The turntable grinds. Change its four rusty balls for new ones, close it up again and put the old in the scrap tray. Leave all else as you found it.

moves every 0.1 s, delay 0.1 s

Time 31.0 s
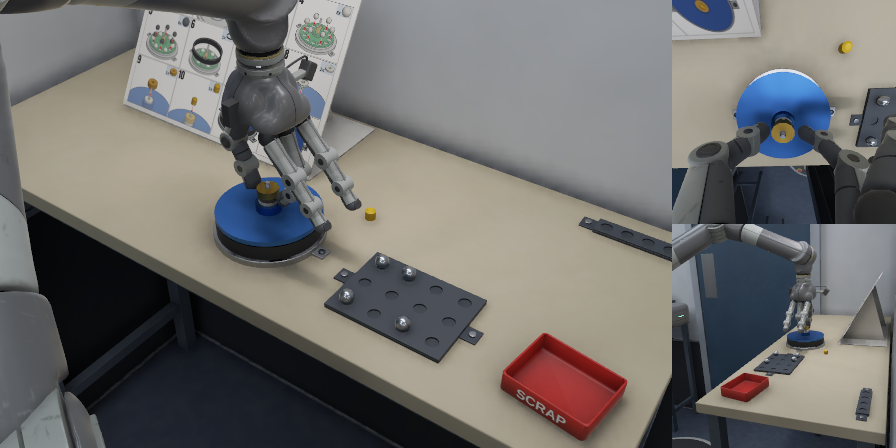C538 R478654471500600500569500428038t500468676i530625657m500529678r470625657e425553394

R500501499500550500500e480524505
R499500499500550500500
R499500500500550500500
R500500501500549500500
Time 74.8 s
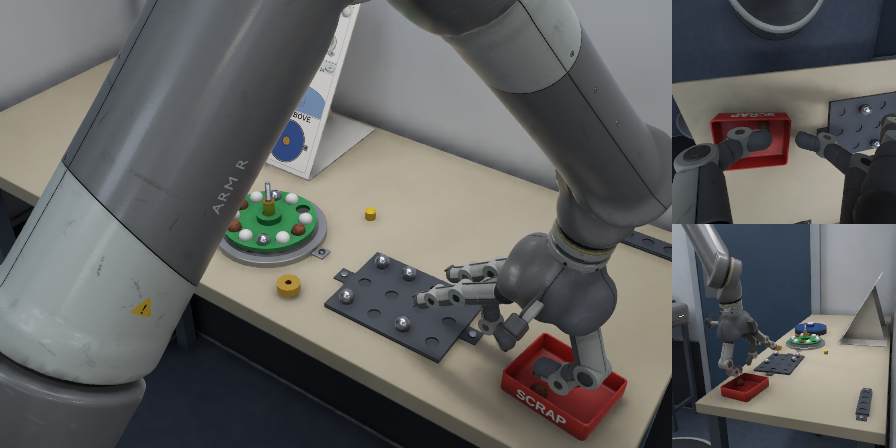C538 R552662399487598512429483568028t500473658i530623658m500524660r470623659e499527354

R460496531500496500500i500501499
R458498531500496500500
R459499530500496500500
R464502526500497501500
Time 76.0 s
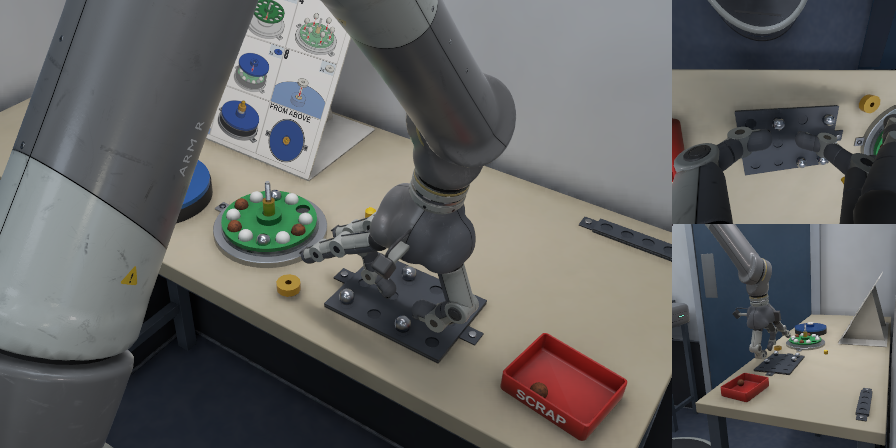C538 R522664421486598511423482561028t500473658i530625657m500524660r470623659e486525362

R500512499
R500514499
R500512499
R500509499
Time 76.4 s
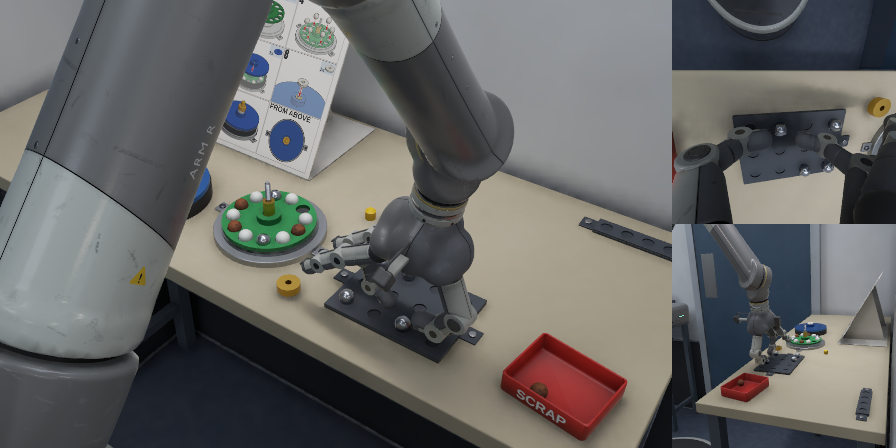C538 R522668421486598510423482561028t500473658i530625657m500524660r470623659e488527364

R500507499e499503505
R500504500e498501504
hold
hold
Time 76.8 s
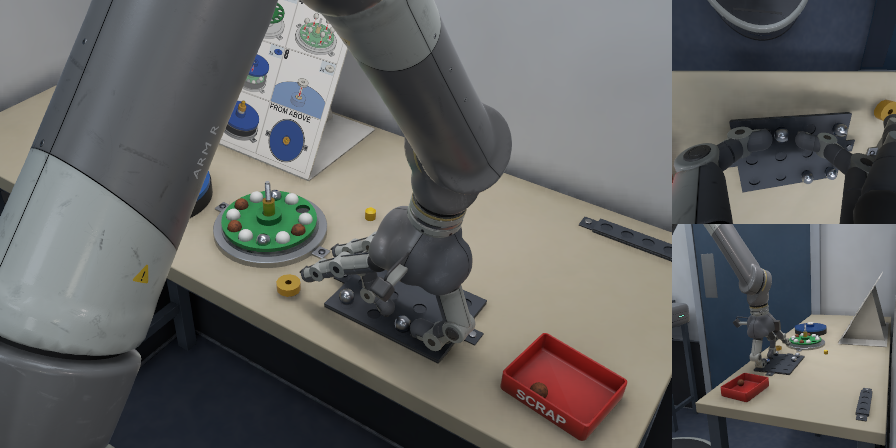C538 R522671421486598511423482561028t500473658i530625657m500524660r470623659e488528366

hold
Rt500504500m500495500r500502498
Rt500505500
Rm500495500
Rt500504500m500494500
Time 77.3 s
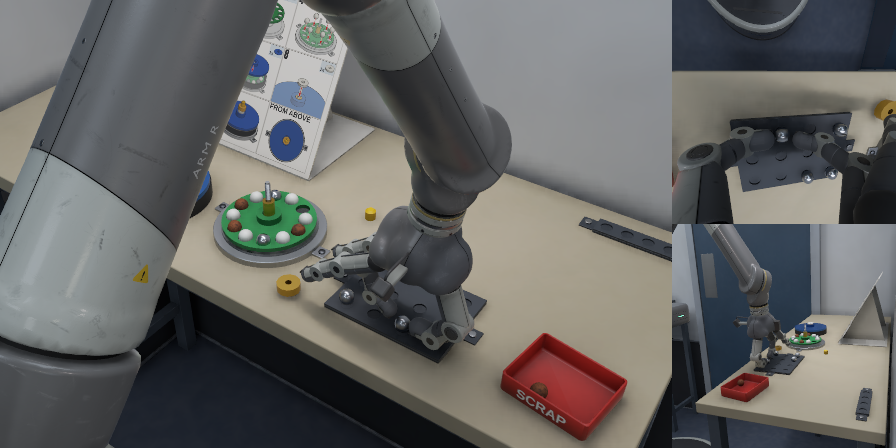C538 R522671421486598511423482561020t500477658i530625657m500520660r470622660e488528366

Rt500503500m500495500
Rt500503500m500494500
Rt500504500m500494500
Rt500500499i500500501m500498498
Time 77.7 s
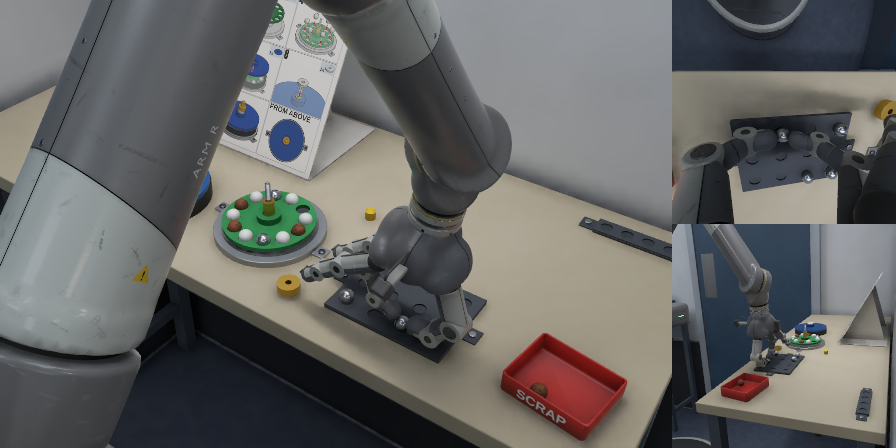C538 R522671421486598511423482561013t500479658i530625657m500515661r470622660e488528366

Rt500502498i500495504m500495496r500500499
Rt500503497i500493506m500494495r500497503
Rt500505497i500491507m500492496r500495504
Rt500506497i500495504r500495504
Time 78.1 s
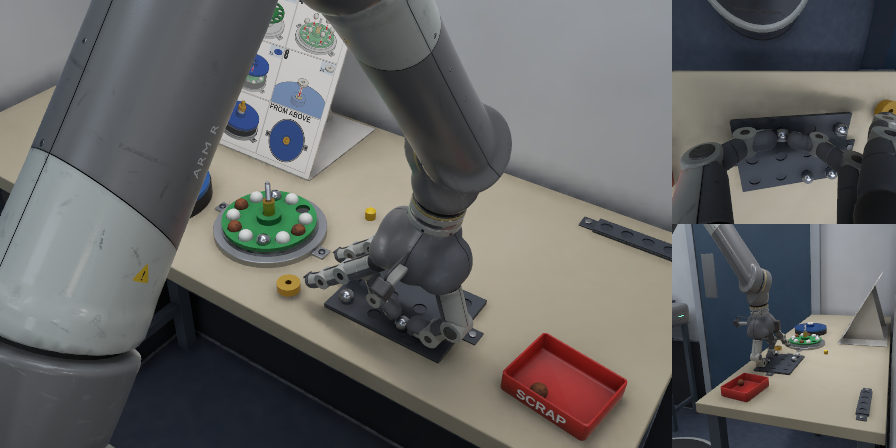C538 R522671421486598511423482561013t500479658i530616664m500514660r470618663e488528366

Ri500497502m500491496r500494505
Ri500498501r500493505
Rt500506497i500498501
Rr500495503
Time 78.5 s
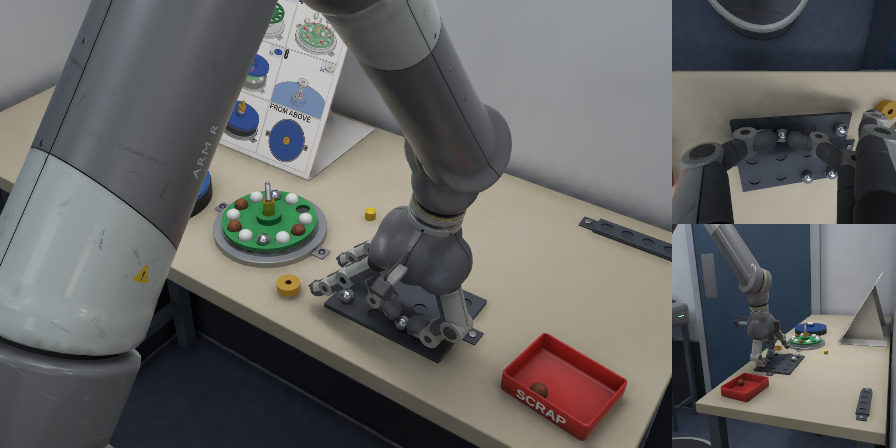C538 R522671421486598511423482561012t500479658i530607671m500514660r470611668e488528366

R500496500i500503498r500495503
R500492500r500495503
R500490500r500495503
R500489500
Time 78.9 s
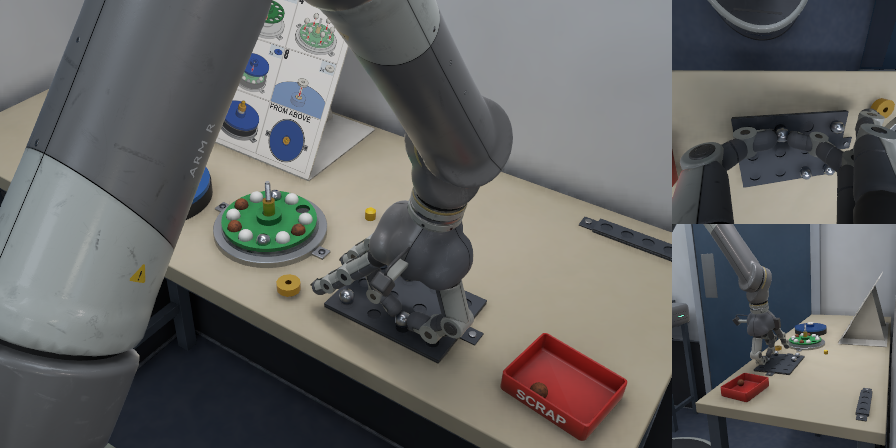C538 R522669421486598511423482561012t500479658i530605672m500514660r470605672e488527365

R500488500
R500488500i500503498r500498501
R500492500
hold
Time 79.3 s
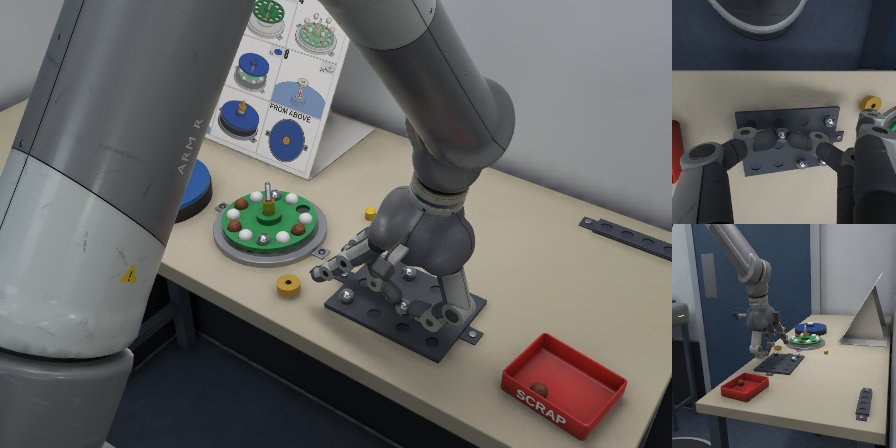C538 R522664421486598511423482561012t500479658i530605672m500514660r470602673e486525363

Rr500498501
hold
R499499501
R495496509500498500500
R489493519500496500500
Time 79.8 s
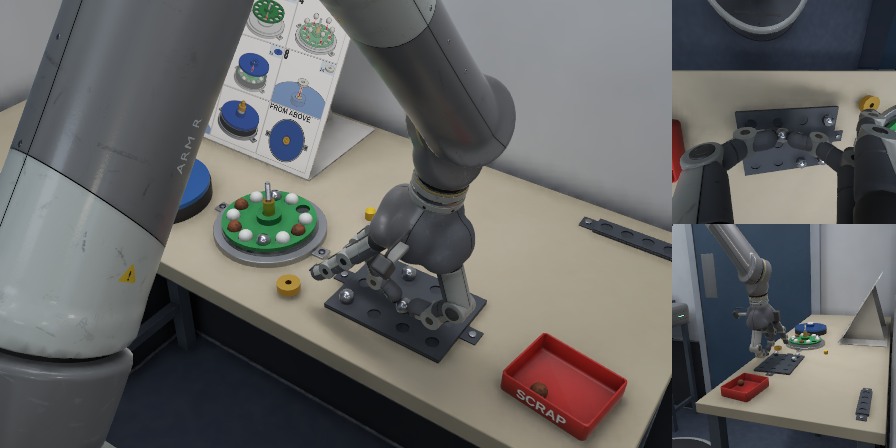C538 R522663421486598511423482561012t500479658i530605672m500514660r470600674e485524362

R483489528500494500500
R480487534501492500500
R478485538501490501500
R476484540500488501500
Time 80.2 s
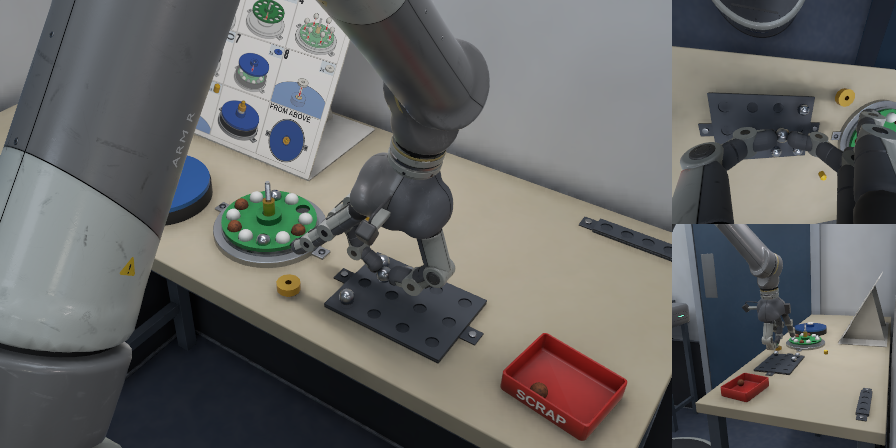C538 R515659433485598510417482554012t500479658i530605672m500514660r470600674e483525365

R476484542500487501500
R475484542501486501500e493511518
R476484541501486501500e493513519
R476485541501486501500e496515520
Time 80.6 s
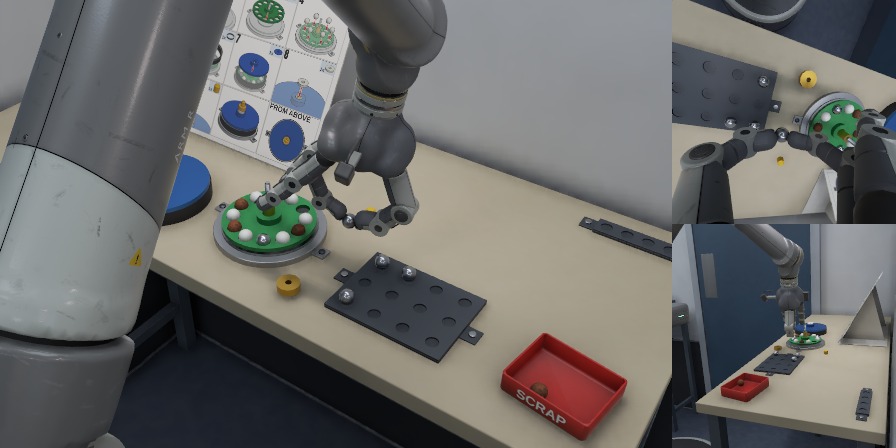C538 R504652451482598507409481536012t500479658i530605672m500514660r470600674e480529373

R476486542501486501500e497518521
R477490541501487502500e497522523
R480505534500488502500
R485520526500490501500
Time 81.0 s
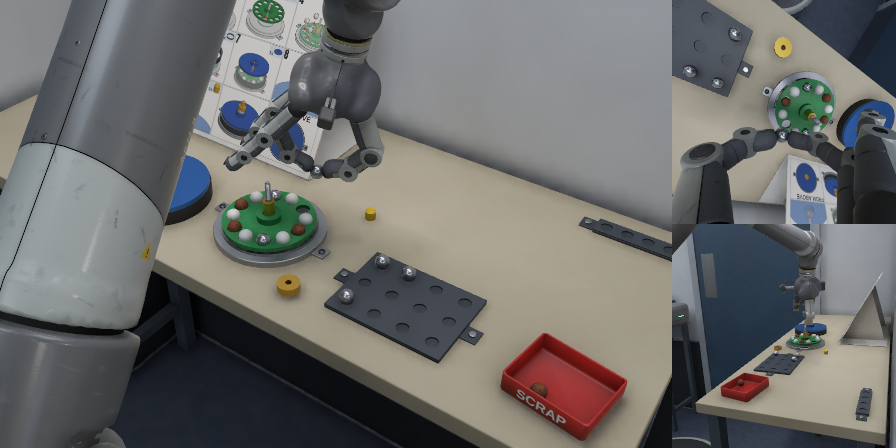C538 R494646469479598503404479516012t500479658i530605672m500514660r470600674e478538382

R492529515501492500500
R498529504501495500500
R500523499501497501500
R501516499
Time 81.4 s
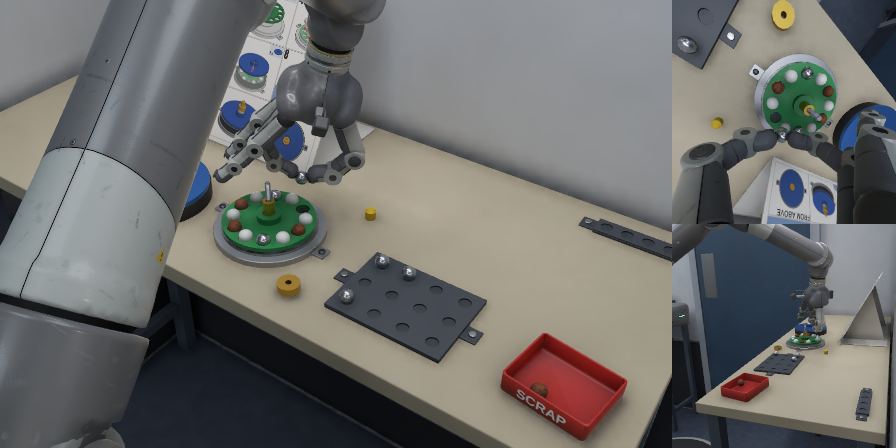C538 R489657477478598500403478503012t500479658i530605672m500514660r470600674e479548391

hold
R500502499
hold
hold
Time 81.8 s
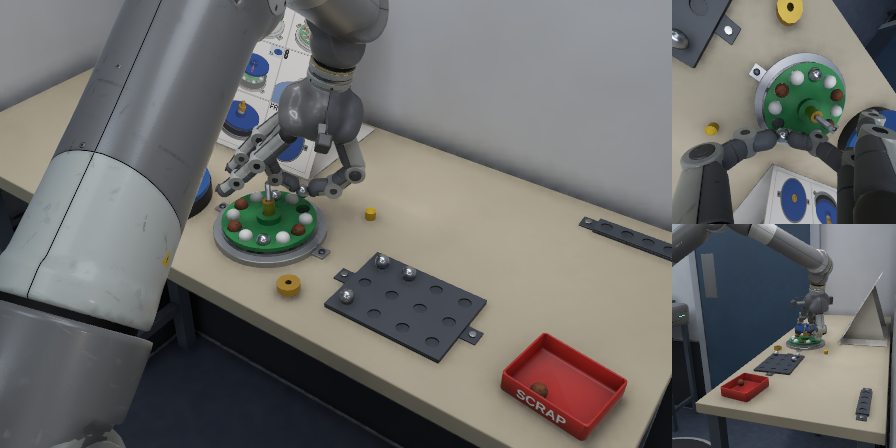C538 R490661476477597500403477502012t500479658i530605672m500514660r470600674e480550391

R500505500
R500510500
R500512500
R500510500
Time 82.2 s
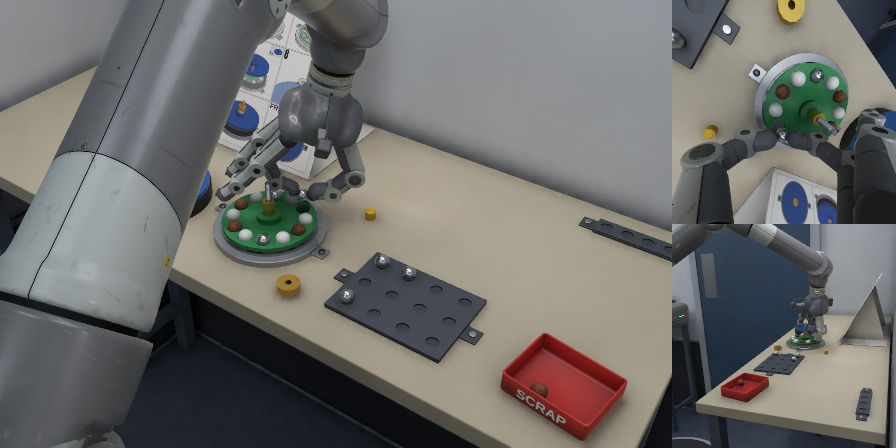C538 R490663476477597500403477502012t500479658i530605672m500514660r470600674e480551392

R500508500
R500506500
hold
hold
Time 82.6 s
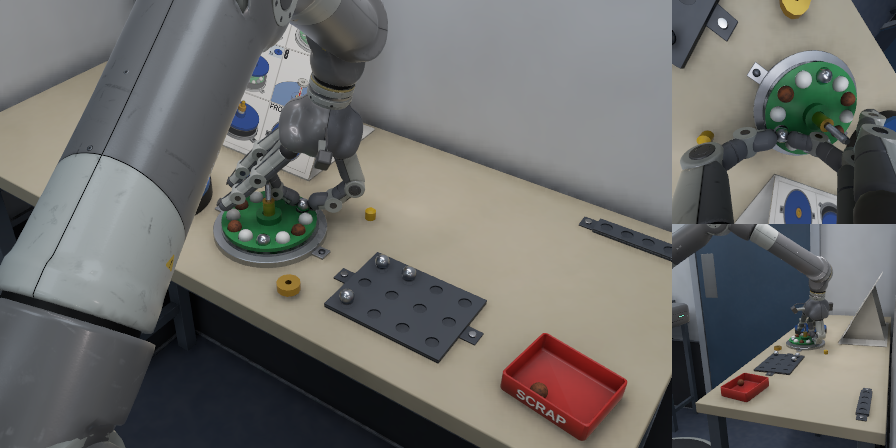C538 R489667477477597500403477502012t500479658i530605672m500514660r470600674e481553393

hold
R501501500t500504498i500501499m500496498r500499500
Rt500499500i500501500m500499500r500499500
R500501500t500498500i500501500m500502500r500501500
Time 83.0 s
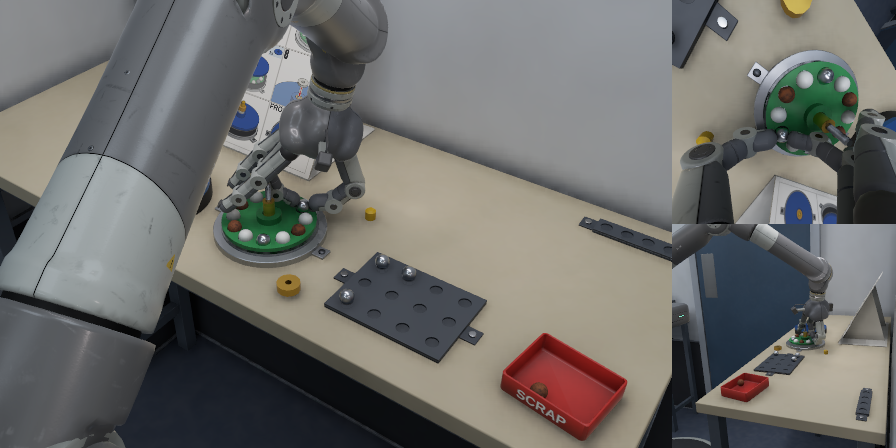C538 R490668477477597500403477502012t500479658i530604673m500515660r470599675e481553393

R500501500t500497500m500503500r500501500
Rt500495500m500505500
Rt500494500i500505497m500507500r500506496
R500496499i500512491r500513492
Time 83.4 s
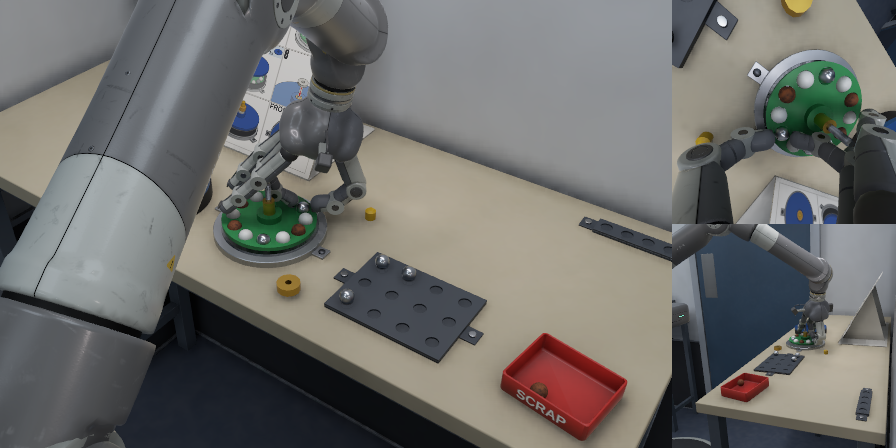C538 R490668477477597500403477502019t500476658i530605672m500518660r470600674e481553393

R500490499t500496500i500509494r500515490
R500484500t500499500i500513490r500514490
R500479499500502500500t500502500i500510492r500511491
R499472496500504500500i500508493r500509493
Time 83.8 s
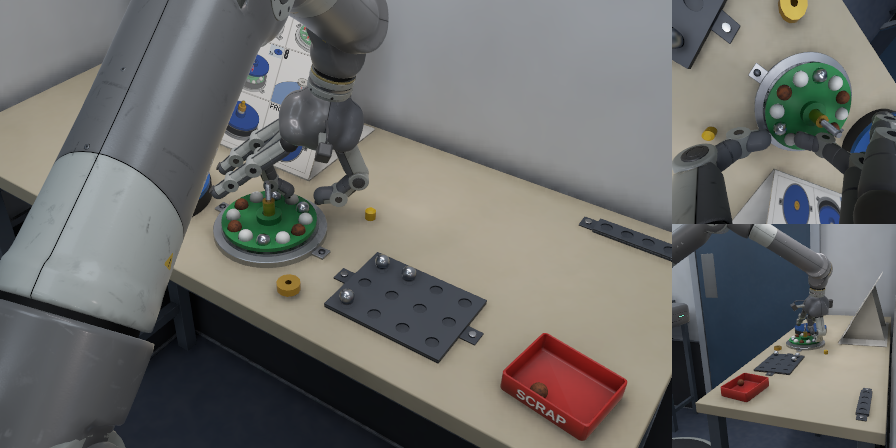C538 R490663476477597501403477503027t500472658i530618663m500523660r470617663e481551392

R499469489500506500500r500506495
R498479476500507500500
R497494467500508500500t500501500i500503497
R498510474499507500500i500504496
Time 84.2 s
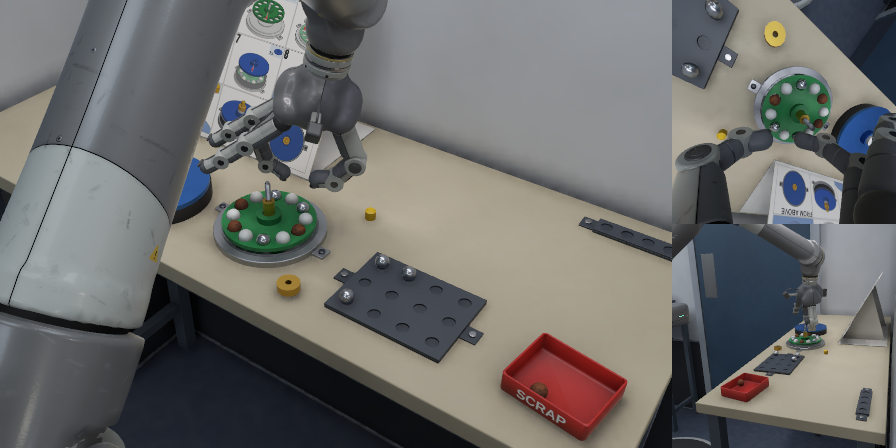C538 R489653469478597503403478512025t500475658i530622660m500523660r470624657e479541385

R500519487499504500500e498499500
R500520496499502500500
R499514499
R500507499
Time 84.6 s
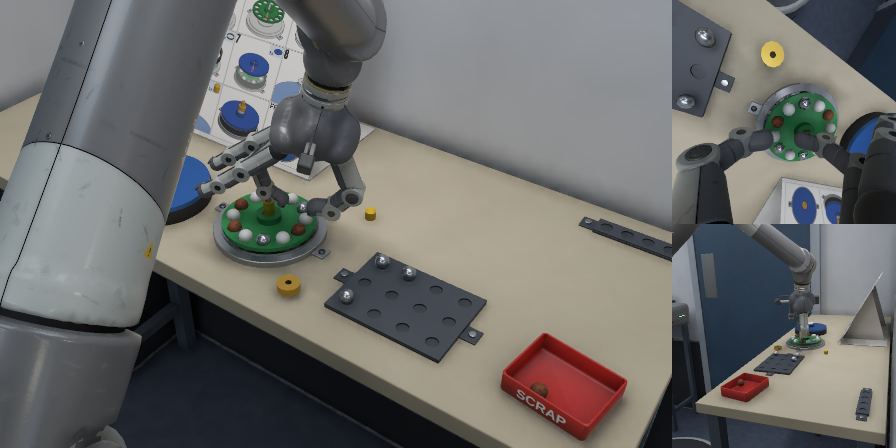C538 R488660464478598504404478518025t500475658i530622660m500523660r470624657e478537382

hold
hold
hold
R500506500
R500513500
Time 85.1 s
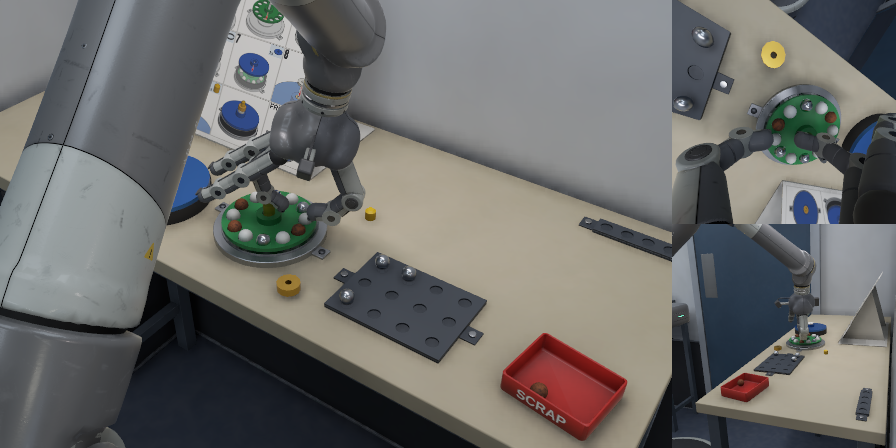C538 R488661463478598504404478518025t500475658i530622660m500523660r470624657e478538383

R500514500
R500512500
R500509500
R500506500
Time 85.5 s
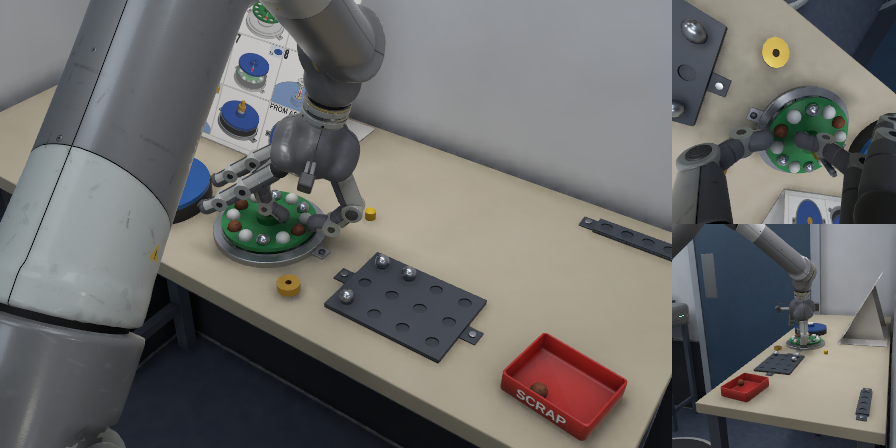C538 R488667463478598504404478518025t500475658i530622660m500523660r470624657e479541385

R500503500
hold
hold
Rt500504500i500503497m500495499
